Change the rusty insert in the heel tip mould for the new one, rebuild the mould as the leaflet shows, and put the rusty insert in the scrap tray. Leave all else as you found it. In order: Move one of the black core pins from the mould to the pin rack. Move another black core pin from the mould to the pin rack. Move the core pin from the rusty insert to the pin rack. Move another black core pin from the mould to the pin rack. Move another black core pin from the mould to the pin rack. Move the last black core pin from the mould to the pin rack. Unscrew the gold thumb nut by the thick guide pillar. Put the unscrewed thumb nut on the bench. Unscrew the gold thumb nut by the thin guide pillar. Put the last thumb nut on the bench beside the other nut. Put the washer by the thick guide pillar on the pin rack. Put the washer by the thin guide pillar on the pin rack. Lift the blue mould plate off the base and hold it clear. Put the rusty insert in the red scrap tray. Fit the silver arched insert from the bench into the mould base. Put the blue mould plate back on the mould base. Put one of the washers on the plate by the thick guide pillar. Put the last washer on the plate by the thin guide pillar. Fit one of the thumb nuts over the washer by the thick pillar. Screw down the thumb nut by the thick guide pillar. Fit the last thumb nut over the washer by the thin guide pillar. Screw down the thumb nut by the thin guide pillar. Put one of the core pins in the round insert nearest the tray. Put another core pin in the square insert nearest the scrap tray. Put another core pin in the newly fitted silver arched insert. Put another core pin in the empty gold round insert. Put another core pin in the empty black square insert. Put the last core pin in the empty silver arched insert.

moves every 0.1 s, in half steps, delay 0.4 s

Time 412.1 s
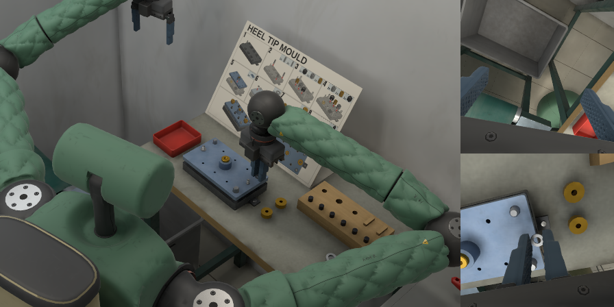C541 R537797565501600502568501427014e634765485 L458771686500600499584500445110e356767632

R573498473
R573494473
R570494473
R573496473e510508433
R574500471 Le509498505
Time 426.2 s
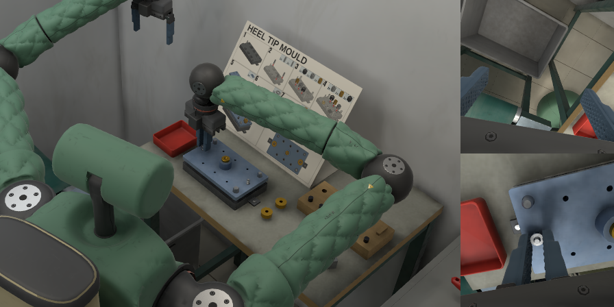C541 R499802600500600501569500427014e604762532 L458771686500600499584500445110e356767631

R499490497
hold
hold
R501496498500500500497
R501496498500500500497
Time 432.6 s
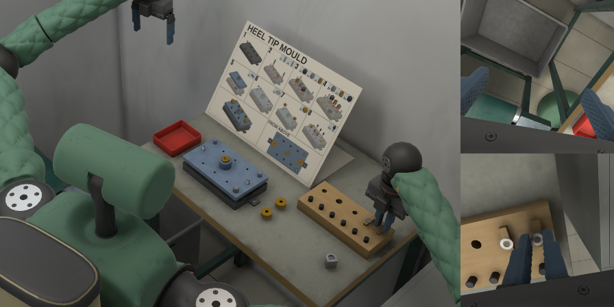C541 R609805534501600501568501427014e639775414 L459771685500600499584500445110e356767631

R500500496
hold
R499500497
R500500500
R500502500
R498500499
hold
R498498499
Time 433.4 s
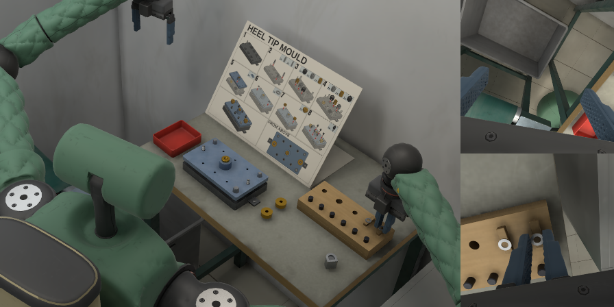C541 R610805534501600501568501427014e639775413 L459771685500600499584500445110e356767631

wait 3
R499496497500500500515
R499496497500500500510
hold
R498498499
hold
hold
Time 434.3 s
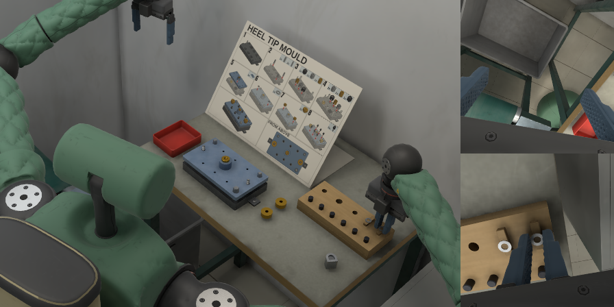C541 R610806534501600501568500427018e639775413 L459771685500600499584500445110e356767631

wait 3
L500498491500500500470e508496502
Re502500510 L505498482e503488499
L514498469500502500500e503482499
L523498456500504500500e503474499
L531504441500504500500e500468496
L537506429501506498500e502462496
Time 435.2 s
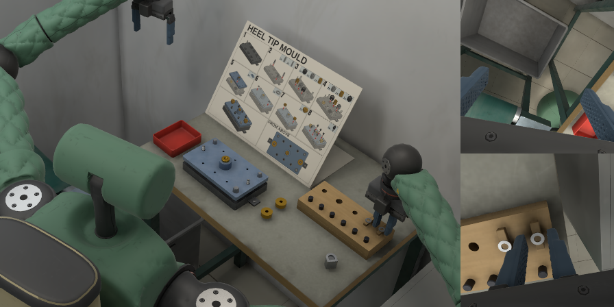C541 R610806534501600501568500427024e639775413 L459771684500600499584500445104e355766631

L540506419500506500500
L543506414498506499500e517490507
L541510413498506499500
L541506413500506500500
L541506413500506500500
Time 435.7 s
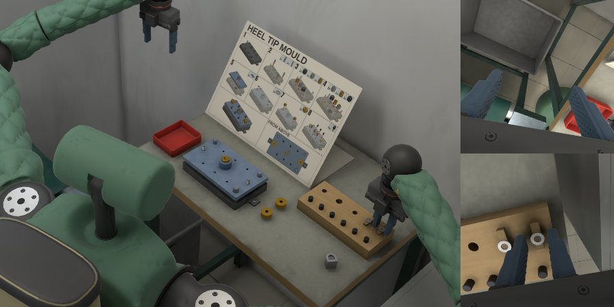C541 R610806534500600501568501427024e639774413 L466772670500600500581500442080e354757629

L542506411498506499500e533496510
L543504410498506499500
L544504412498506499500
L544506412498506499500
L539508412498506499500
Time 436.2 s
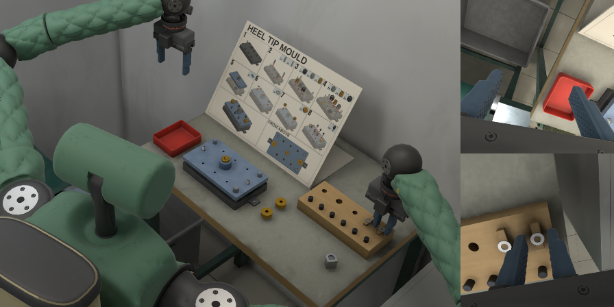C541 R610806534500600501568501427024e639774413 L477775650499600500579501438080e357757631

L536504413500504500500e545490512
L536502413500506500500
L536502410498506499500
L536506410498506499500
L538506414500506500500e562488510
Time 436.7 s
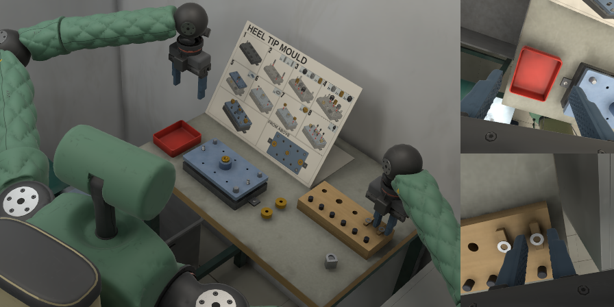C541 R610806534500600501568501427024e639774413 L488777626499600500575500434080e366755633

L542506416500506500500
L543506418498506499500
L540506424
L532506431499504497500
L522502444501504498500
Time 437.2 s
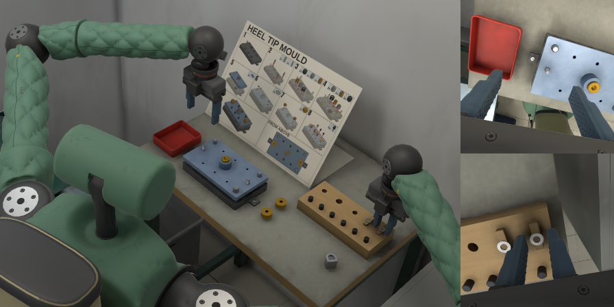C541 R610806534500600501568501427024e639775413 L500779600499600500571501430080e384750636

L512502464
L508500477
L501500489
hold
hold
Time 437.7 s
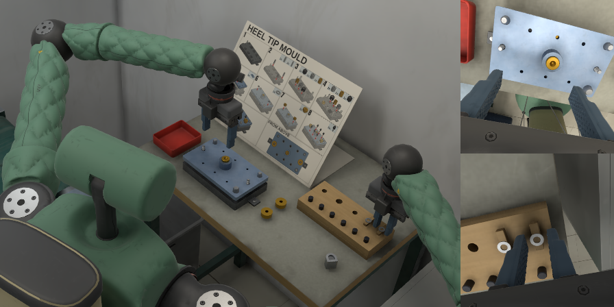C541 R610806534500600501569501427024e639775413 L509781583500600500568500427080e398748637

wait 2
L496496498
hold
L496496498
L496496498
hold
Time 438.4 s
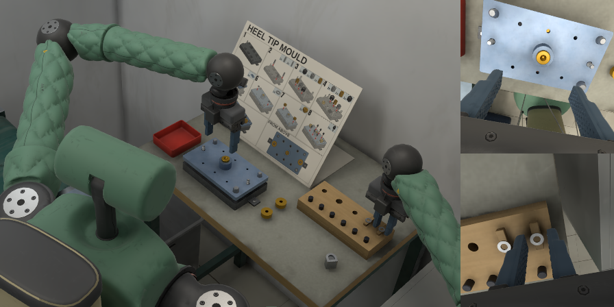C541 R610806534500600501568501427024e639775413 L510781581500600500568500427080e399748637

hold
L497502501500502500472
L499508502
L503518504e507510504
L509528505
L511538506
L511548506
L511554506
